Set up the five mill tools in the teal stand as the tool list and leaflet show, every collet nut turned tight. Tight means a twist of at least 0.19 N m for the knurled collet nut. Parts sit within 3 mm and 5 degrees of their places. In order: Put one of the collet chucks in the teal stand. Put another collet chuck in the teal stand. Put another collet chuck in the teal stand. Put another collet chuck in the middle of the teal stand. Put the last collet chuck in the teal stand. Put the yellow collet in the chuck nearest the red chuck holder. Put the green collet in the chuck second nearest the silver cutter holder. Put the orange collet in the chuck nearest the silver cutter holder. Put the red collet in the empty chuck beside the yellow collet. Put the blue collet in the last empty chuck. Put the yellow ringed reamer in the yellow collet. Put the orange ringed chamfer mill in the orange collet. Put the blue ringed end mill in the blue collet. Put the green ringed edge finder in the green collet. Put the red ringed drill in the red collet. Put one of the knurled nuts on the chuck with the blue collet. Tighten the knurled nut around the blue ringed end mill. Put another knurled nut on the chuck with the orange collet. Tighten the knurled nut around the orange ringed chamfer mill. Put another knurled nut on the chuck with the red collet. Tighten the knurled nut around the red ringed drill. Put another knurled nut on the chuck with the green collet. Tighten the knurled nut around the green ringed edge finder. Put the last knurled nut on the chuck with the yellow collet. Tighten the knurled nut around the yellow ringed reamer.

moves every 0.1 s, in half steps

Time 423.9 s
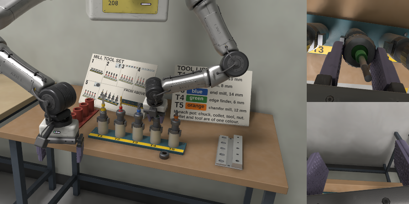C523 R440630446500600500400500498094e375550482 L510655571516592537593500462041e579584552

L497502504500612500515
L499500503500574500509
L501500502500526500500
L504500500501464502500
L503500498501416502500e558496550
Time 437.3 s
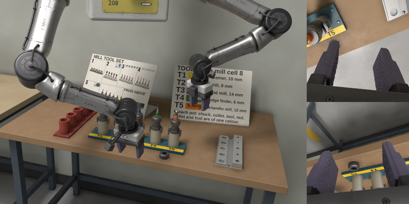C523 R489659507512597522411500545064e406582496 L555630555511599511567501426050e616544563

R576546599510522494500e561550560 L559506597485494515500e541452658
R578546598510522494500e561548564 L537504615488494511500e524458640
R578544598509522492500e564544569 L519502620491494508500e509462619
R579544596509522492500e564538574 L513502614492494507500
R576542595509522492500e565532576 L510502591494496506500
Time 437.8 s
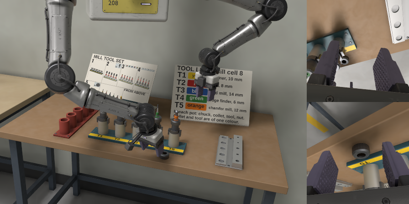C523 R509671533522593528421500562064e423594513 L563631584502600501571500429050e622532597

R572540588508520493500e563526575 L506502561496498505500
R557532569506516494500e550518561 L501500531497498504500
R540522546504512495500e536510544
R519512521501506497500
R506504506
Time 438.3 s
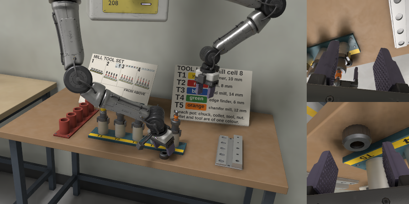C523 R521678547528591529428500570064e435598527 L563631590500600500571500430050e622529603

hold
hold
R495512496
R489526492
R492534493
R496534497
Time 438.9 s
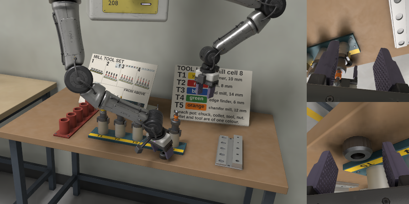C523 R519682546528591529428500570064e436599529 L563631590500600500571500430050e622529603

R500522500
hold
hold
R500500500500502500469
hold
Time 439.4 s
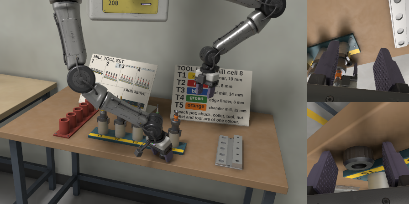C523 R519685546529591529429500570064e437599530 L563631590500600500571500430050e622529603

R500500500500500500500
hold
hold
hold
hold
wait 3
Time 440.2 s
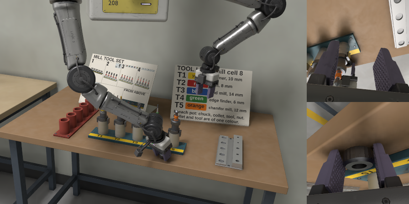C523 R519685546529591529429500570042e437599530 L563631590500600500571500430050e622529603

R500476500
R500446500e470498475
R497412502500498500500e455496465
R490390506500494500500e451494461
R478376514500488500500e450490459
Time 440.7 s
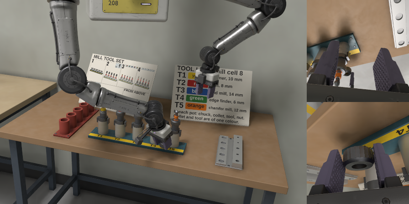C523 R518668546528591529428501569042e429598524 L563631590500600500571500430050e622529603

R464378522502480499500e454488459
R450386533502470499500e456486458
R434396542501462502500e459484459
R416410551501452502500e461482462
R406426557501446502500e463482466
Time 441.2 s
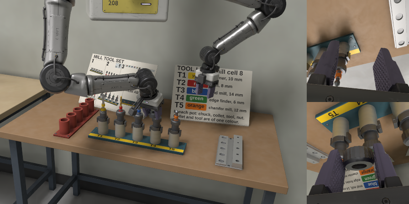C523 R504640555519591536411501546042e417594513 L563631590500600500571500430050e622529603

R397444565501442502500e466482468
R391456568501438502500
R385466569501436502500
R383470570501434502500
R385474569501434502500e488492491
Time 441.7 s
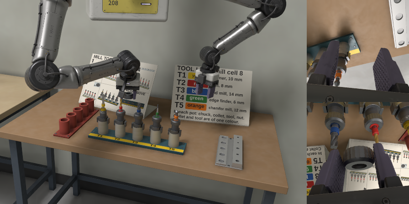C523 R478629571500592540400501499042e409591508 L563631590500600500571500430050e622529603

R387476568501434502500e496496493
R393486562501438502500e500502500
R403500557501444502500e499506507
R437524535500464500500e498506508
R472540516500482500500e494504506
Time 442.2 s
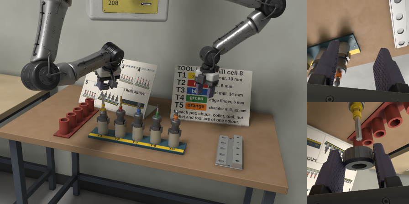C523 R450627587479592534416501447042e408591508 L563631590500600500571500430050e622529603

R493532504e497502502
hold
R500502500
hold
R500504500
R503518501
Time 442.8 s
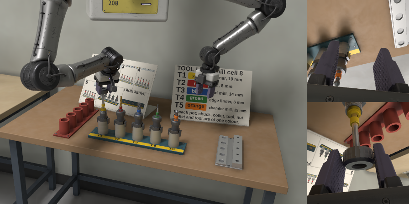C523 R449631587478592534417500444042e408591509 L563631590500600500571500430050e622529603

R503536501
R501552502
R500560500
R500554500e498502505
R500542500e502502503
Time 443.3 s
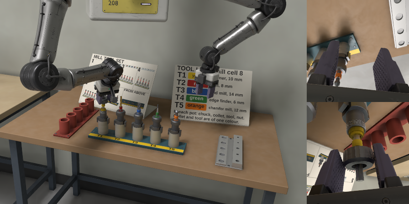C523 R450643588478592534417500444042e407592511 L563631590500600500571500430050e622529603

R502532499e502502503
R500526500e500502504
R500522500e500502504
R500522500e500502504
R500522500e500502504
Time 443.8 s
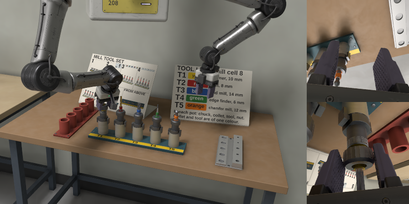C523 R450651587478592534417500444042e407593512 L563631590500600500571500430050e622529602

R500520500e502502503
R500512500
hold
hold
R499502498500534500500
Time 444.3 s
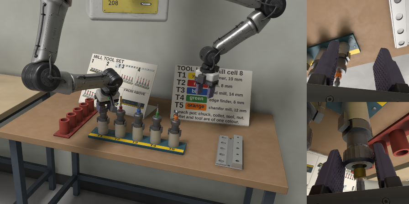C523 R450654588478591534417500444042e407593512 L563631590500600500571500430050e622529602

R496502497500568500500
R495502498500586500500e394490536
R495502498500588500500
R495502498500590500500e399484557
R496502500498584501514
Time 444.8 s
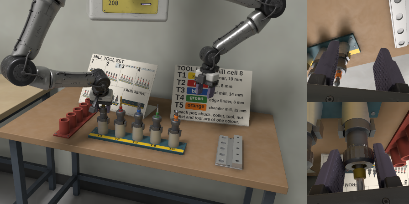C523 R449654587505591541401501512042e382590523 L563631590500600500571500430050e622529603

R497502499498556501508
R499502498500518500500
R502502499500462500500e544508464
R506500499500414500500
R510500497498386501500e633522423
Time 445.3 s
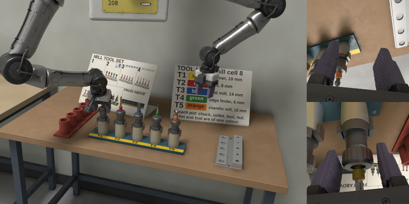C523 R449654587504591540400501507050e384590522 L563631590500600500571500430050e622529603

R507500501499386503484e641518437
R503498501501422502500
R502498499501472502500
R497498499500536500500
R495498498500586500500e395488538
